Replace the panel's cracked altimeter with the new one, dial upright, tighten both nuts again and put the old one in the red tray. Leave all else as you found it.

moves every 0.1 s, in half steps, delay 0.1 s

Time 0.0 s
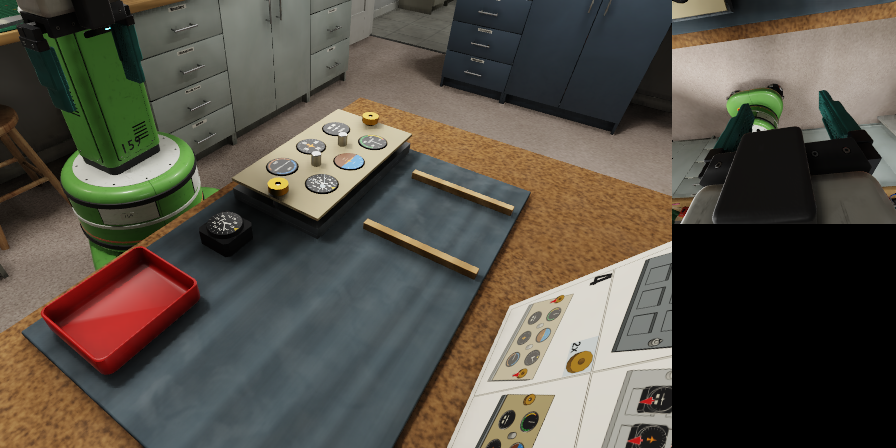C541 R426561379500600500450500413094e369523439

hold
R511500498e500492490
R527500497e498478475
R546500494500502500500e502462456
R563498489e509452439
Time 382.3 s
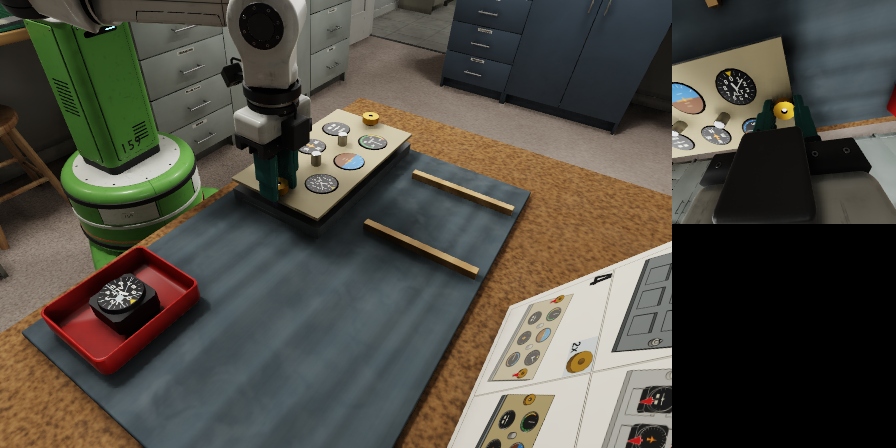C541 R482592371499600501436500423028e403531401

R500498500500580500500
R500498500500580502500
R500498500500580502500
R498498500500580502500
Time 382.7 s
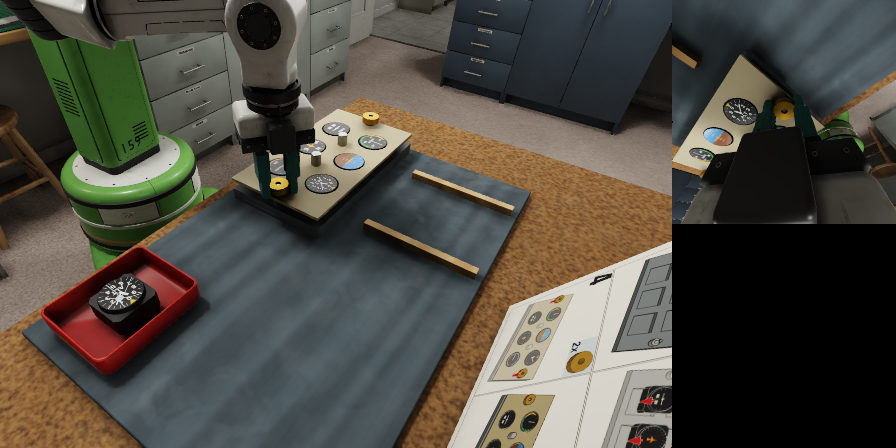C541 R483592371500600501404500473028e404539405

R498498500500580502500
R498498500500580502500
R500498500500580502500
R500498500500580502500
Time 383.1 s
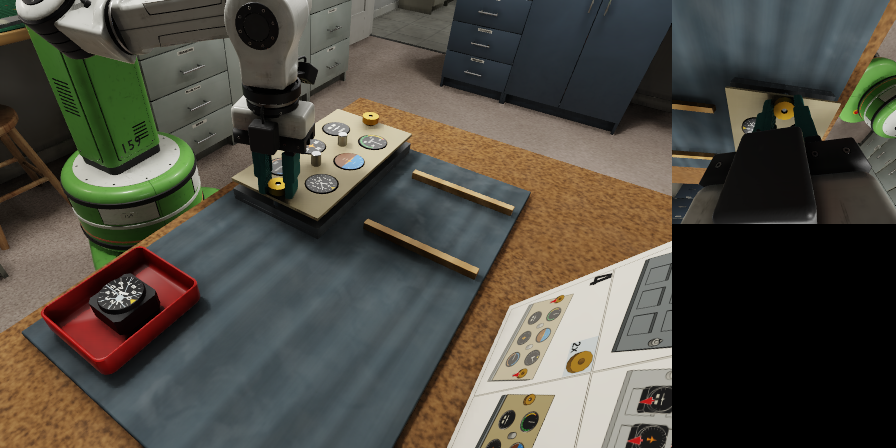C541 R483592371500600501405500531028e408547410

R500498500500578502500
R498498500500578502500
R498498500500580502500
R498498500500580502500
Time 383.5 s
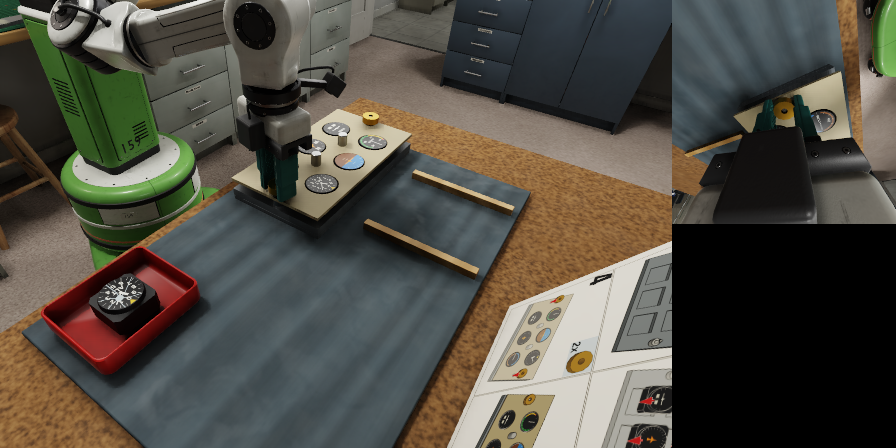C541 R483592371500600501438499579028e412554415

R500498500500562502500
R500498500500532500500
hold
R500500500500500500504
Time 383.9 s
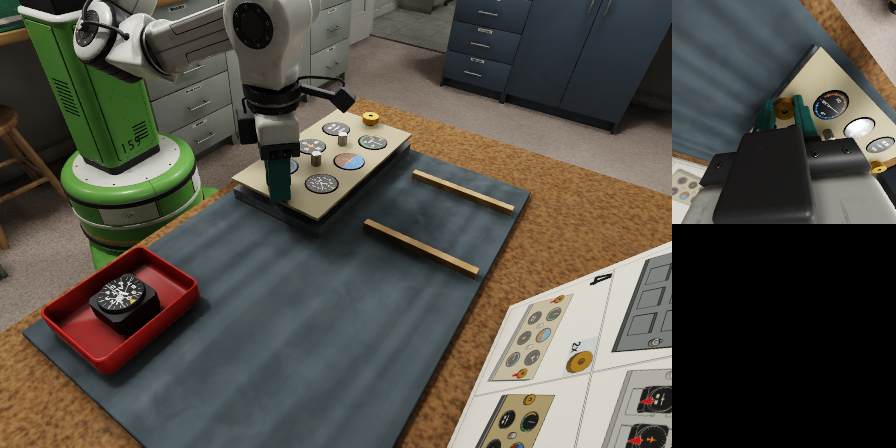C541 R483592371500600501476499597029e417559418

hold
hold
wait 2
R500500500500500500516
hold
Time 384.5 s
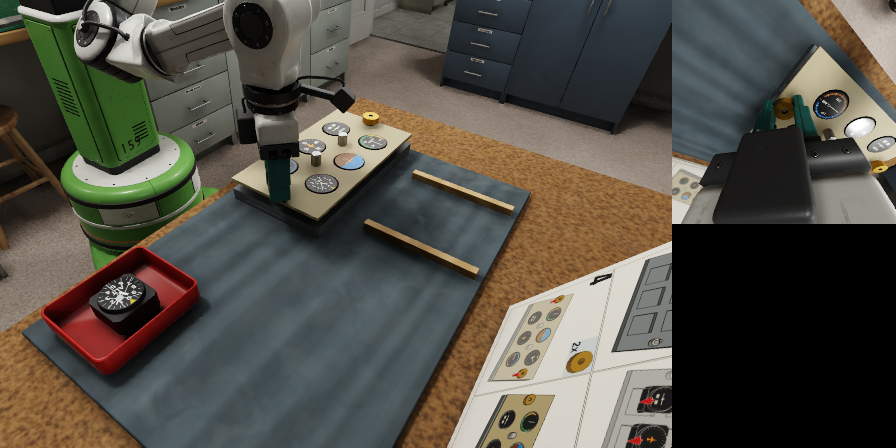C541 R483592371500600501476499597033e417559418

hold
hold
hold
R500498500500490500500
R500498500500448500500
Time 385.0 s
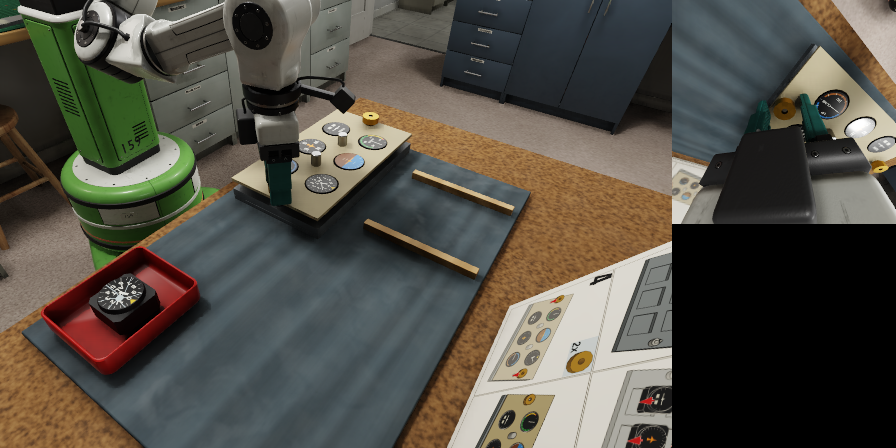C541 R483593371500600501475499597044e417559418

R500498502500408500500
R500500502500392500500
R500500500500388498500
R500500500502398498500
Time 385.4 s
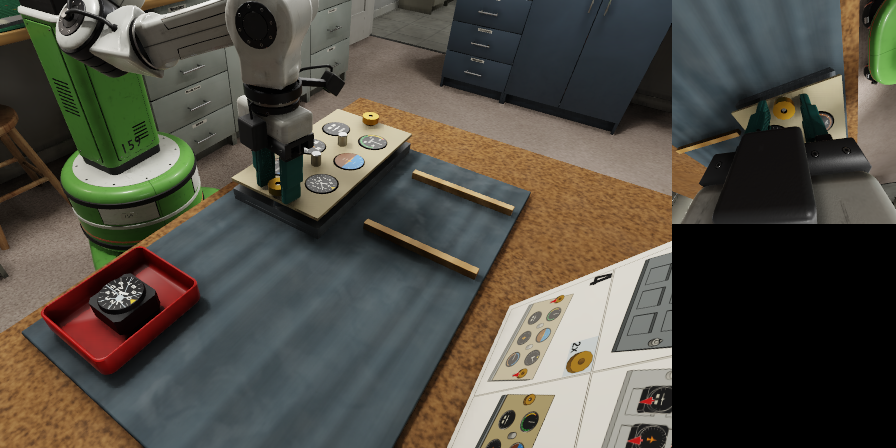C541 R483593371499600501421499562044e413555415

R500498500502438500500
R500498500500478500500
hold
hold
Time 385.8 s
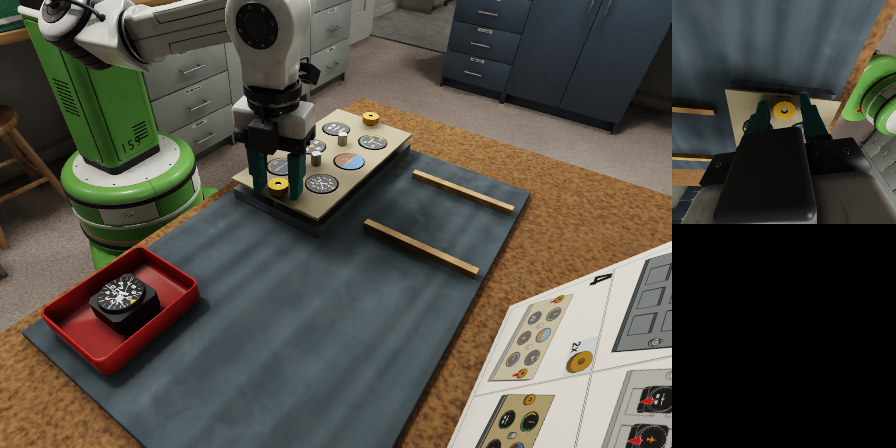C541 R483592371500600501404499527044e410551412

hold
R500500500500502500493
hold
R500500500500500500500
hold
R500498500500500500493
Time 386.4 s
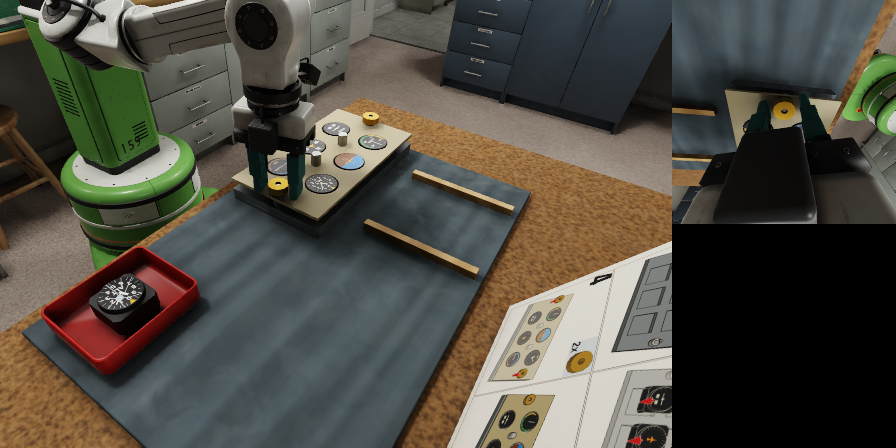C541 R483593371500600501404499528038e410551412

hold
R500500500500500500493
hold
R500500500
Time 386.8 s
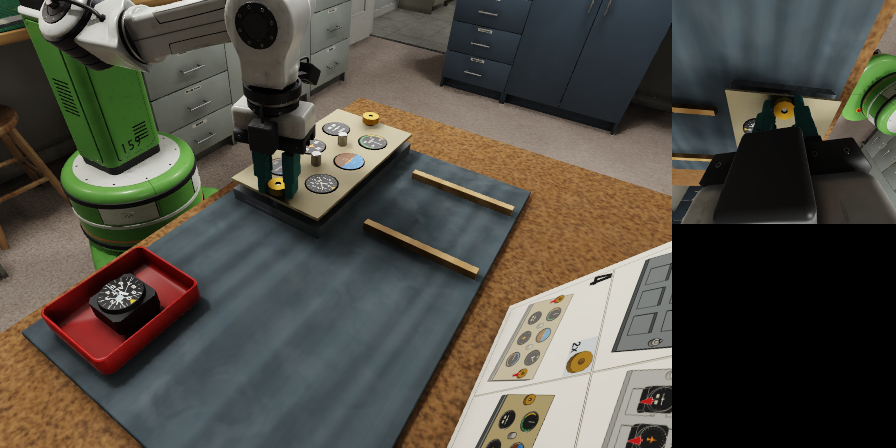C541 R483592371500600501404499528029e410551412

hold
R500500500500500500493
R500500500500500500504
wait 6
R500500500500502500500
R500500500500510500500
R500500500500520500500
R500500500500522500500
